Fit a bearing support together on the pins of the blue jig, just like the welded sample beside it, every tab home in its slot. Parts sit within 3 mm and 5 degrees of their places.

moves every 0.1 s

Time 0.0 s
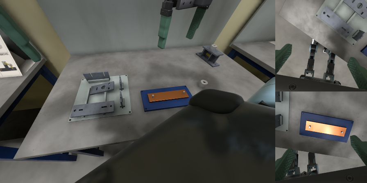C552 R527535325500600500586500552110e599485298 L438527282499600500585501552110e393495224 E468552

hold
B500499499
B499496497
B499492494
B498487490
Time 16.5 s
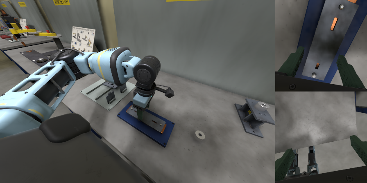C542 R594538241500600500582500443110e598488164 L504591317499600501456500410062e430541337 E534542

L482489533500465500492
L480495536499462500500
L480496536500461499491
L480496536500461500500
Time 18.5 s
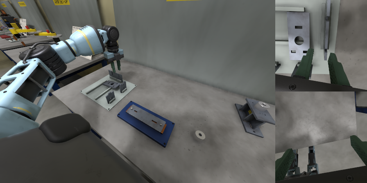C542 R594538241500600500582500443110e598488164 L461582393499600500568501574030e413538334 E534542

L493498515501485500500
L497499507501493500500
L499499502500498500500
hold
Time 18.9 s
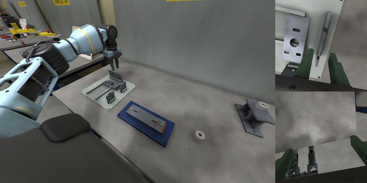C542 R594538241500600500582500443110e598488164 L459581397499600500556501583030e415537334 E534542

hold
L498506502
L494512504500500501500
L492518505
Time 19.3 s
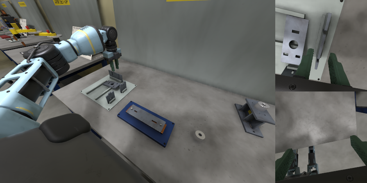C542 R594538241500600500582500443110e598488164 L457583398498600500556501583030e415538334 E534542

L493521504
L495522502499500500500
L497521501
L499518501
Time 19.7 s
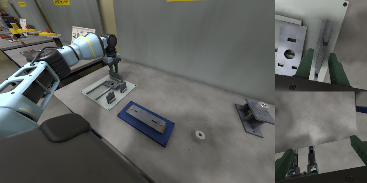C542 R594538241500600500582500443110e598488164 L455593399498600499556502583030e414542335 E534542

L500515500
L500508500
hold
L500500500
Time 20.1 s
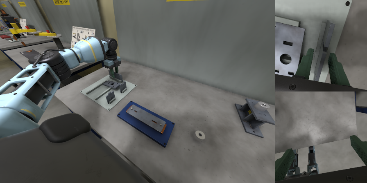C542 R594538241500600500582500443110e598488164 L455597399498600499556502583030e414544335 E534542

hold
L500500500500500500470
hold
hold
hold
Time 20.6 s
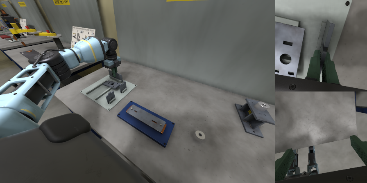C542 R594538241500600500582500443110e598488164 L455597399498600499556502583006e414544335 E534542

hold
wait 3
L500492500
L500482499
L500469499e501485499
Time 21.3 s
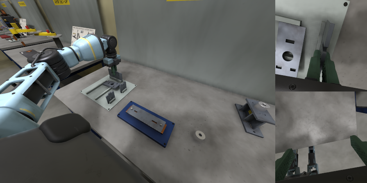C542 R594538241500600500582500443110e598488164 L455592398498600499556502583006e414543334 E534542

L500463498500501500500
L503460494500506500500
L507464488500513500500
L514474478500523500500
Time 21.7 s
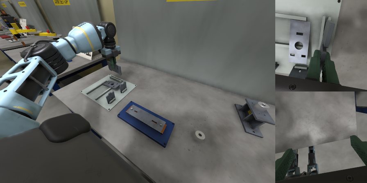C542 R594539241500600500582500443110e598488164 L457577395498600499567502574006e414537334 E534542

L518486469500532500500
Re500501500 L520495464500537500500e485499495
L521500463500538500500e489498496
L521502463500539500500
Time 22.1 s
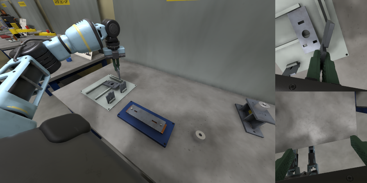C542 R594538241500600500582500443110e598487164 L466574380497600501596502528006e409535332 E534542

L522501462500539500500
L522500462499539499500
L522501463499539500500
L521502463500539500500e501498500
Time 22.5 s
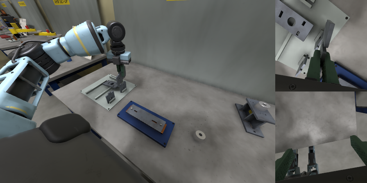C542 R594537241500600500582500443110e598488164 L475575364498600501596502470006e407536332 E534542

L522501463500539500500
L521500463499538500500
L521501463499538500500
L521501464500539500500
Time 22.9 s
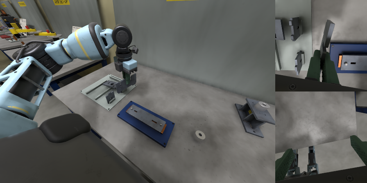C542 R594538241500600500582500443110e598488164 L484576348499600501564502423006e410536332 E534542

L521501464500539500500e514498504
L521501463499538500500e515496504
L521500463499538500500
L520501464500538500500
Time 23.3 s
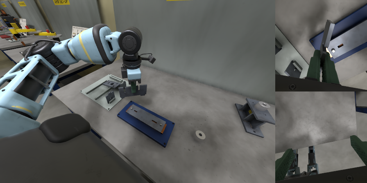C542 R594538241500600500582500443110e598488164 L493576332500600501510501401006e416535334 E534542

L520501464500538500500
L520501464500537500500
L519502466500536500500e526497504
L516507472500530500500e523500502
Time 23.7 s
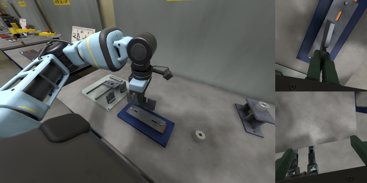C542 R594538241500600500582500443110e598488164 L502578318500600501457501410006e427536336 E534542

L512513480500521500500e518506502
L507517489499512500500e508509502
L502516496500505500500e502507501
L500508499500501500500e501503500
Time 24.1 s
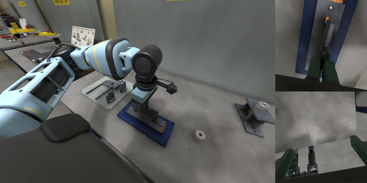C542 R594538241500600500582500443110e598488164 L504585313500600501443501418006e432538337 E534542

hold
L500499500
hold
L500499500
L502500499
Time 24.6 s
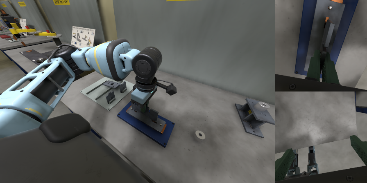C542 R594538241500600500582500443110e598488164 L504585313500600501443500418006e432539337 E534542

L503501498
L504501498
L504501498
L503502498
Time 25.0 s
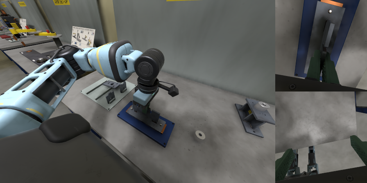C542 R594538241500600500582500443110e598488164 L506586312500600501443500418006e433539337 E534542

L502503498
L501504499
L500504500
L500504500
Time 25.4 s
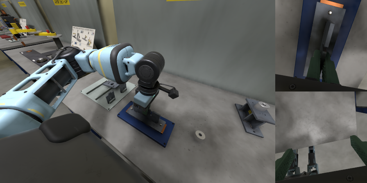C542 R594538241500600500582500443110e598488164 L506588312500600501443500418006e434540337 E534542

L500504500
L500504500
L500503500
L500502500
hold
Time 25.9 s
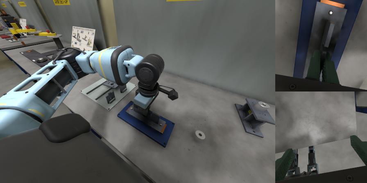C542 R594538241500600500582500443110e598488164 L507590312500600501443501418006e434541338 E534542

hold
L499501500500500500518
L499500500
hold
hold
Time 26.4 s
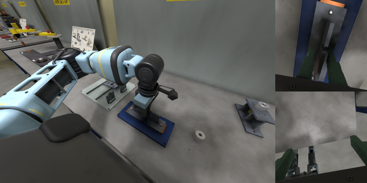C542 R594538241500600500582500443110e598488164 L506590312500600501443501418024e434541337 E534542

hold
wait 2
L500491500
L500482500
L498472501
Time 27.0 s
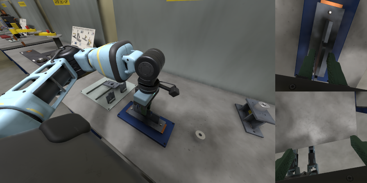C542 R594538241500600500582500443110e598488164 L506585312500600501443501418024e434540337 E534542

L493468504500500500519e494481498
L482475511
L471487519500500501532
L462499525499500501500
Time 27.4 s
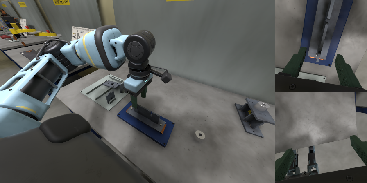C542 R594538241500600500582500443110e598488164 L497576318499600501444500417063e426535336 E534542

L457506527499500500519
L455510529
L455510529
L456510529500500501500e456506482
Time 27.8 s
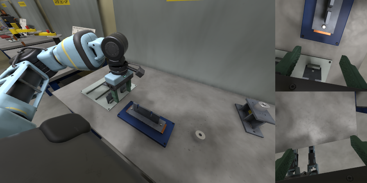C542 R594538241500600500582500443110e598488164 L480579329500600500444500417076e405540331 E534542

L456510528
L459509527500500501500
L464508524
L473506518
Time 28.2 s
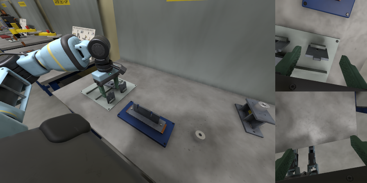C542 R594538241500600500582500443110e598488164 L461584342498600499444498417076e390543323 E534542

L482504512500500500500
L492501506
L498500502
hold
hold
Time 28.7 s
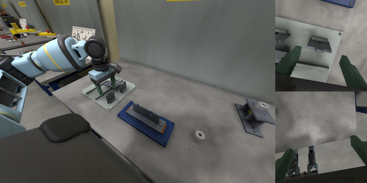C542 R594538241500600500582500443110e598488164 L457584344498600499443498418076e386543321 E534542

L501507501501500500500
L502515502501500499500
L501520502501500499500
L501521502
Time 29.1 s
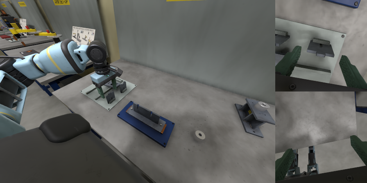C542 R594538241500600500582500443110e598488164 L458589345499600500443500418076e386545320 E534542

L500520501
L500516500
L500509500
hold
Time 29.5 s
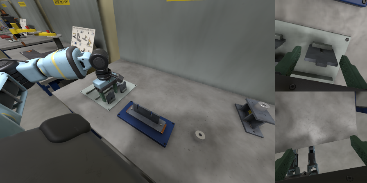C542 R594538241500600500582500443110e598488164 L458596345499600500443500418076e385546320 E534542

hold
hold
L500499500500500500460
L500500500500500500460
L500500500500500500460
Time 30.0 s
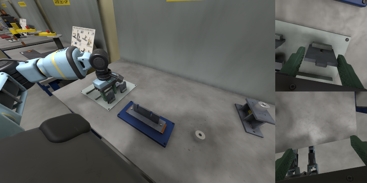C542 R594538241500600500582500443110e598488164 L458596345499600501443500418056e385546320 E534542

L500500500500500500460
L500500500500500500490
L500500500500500500490
L500500500500500500490
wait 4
L500493500
L500484500
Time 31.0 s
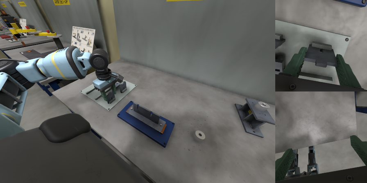C542 R594538241500600500582500443110e598488164 L458595345499600501443500418055e385546320 E534542

L502474499
L506468496e506490505
L514467490e512488509
L523472484
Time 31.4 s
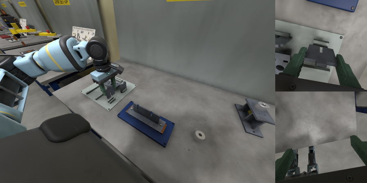C542 R594538241500600500582500443110e598488164 L461583343499600501443500418055e388542322 E534542

L532479478
L538483475
L540486473
Re499500500 L540486472e538487516
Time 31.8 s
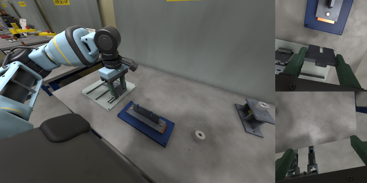C542 R594538241500600500582500443110e598488164 L476575333499600501443500418055e402539330 E534542

L539486473e540486514
L539486473e543487512
L540486473e546488510
L540486473e545486507
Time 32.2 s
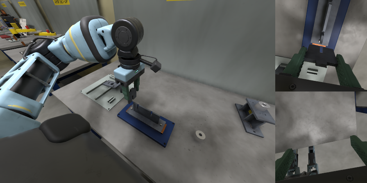C542 R594538241500600500582500443110e598487164 L494569321499600501443500418055e421533335 E534542

L539487474e545484503
L536490476
L530498480
L521506486
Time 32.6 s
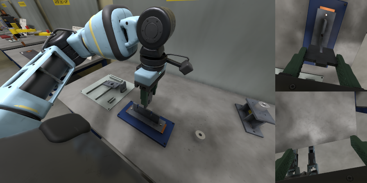C542 R594538241500600500582500443110e598488164 L509565310500600501443501418055e438528336 E534542

L511513492
L504514497
L501509500
hold
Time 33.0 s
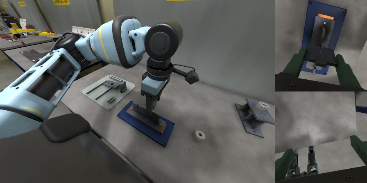C542 R594538241500600500582500443110e598488164 L512570308500600500443500418055e442530336 E534542

hold
L500499500
hold
L500502500
L500504500
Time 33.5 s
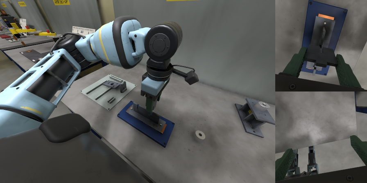C542 R594538241500600500582500443110e598488164 L512571308500600501443501418055e442530336 E534542

L500505501
L500505501
L500505500
L500505500
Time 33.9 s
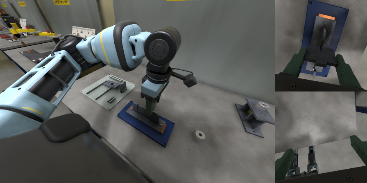C542 R594538241500600500582500443110e598488164 L512573308500600501443501418055e442532336 E534542

L500505500
L500505500
L500505500
L500505500
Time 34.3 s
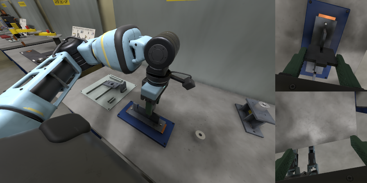C542 R594538241500600500582500443110e598488164 L512576309500600501443501418055e441533337 E534542

L500505500
L500505500
L500505500
L500505500
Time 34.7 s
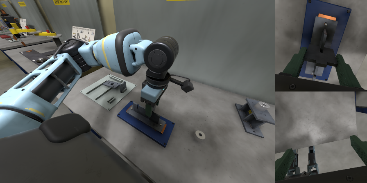C542 R594538241500600500582500443110e598488164 L512578309500600501443501418055e441535337 E534542

L500505500
L500505500
L500505500
L500505500
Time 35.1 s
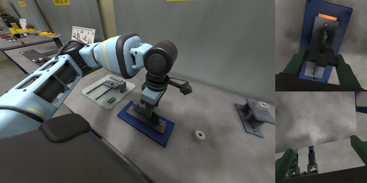C542 R594538241500600500582500443110e598488164 L512580309500600501443501418055e441536337 E534542

L500504500e499499500
L500504500e499499500
L500505500e500501500
L500506500
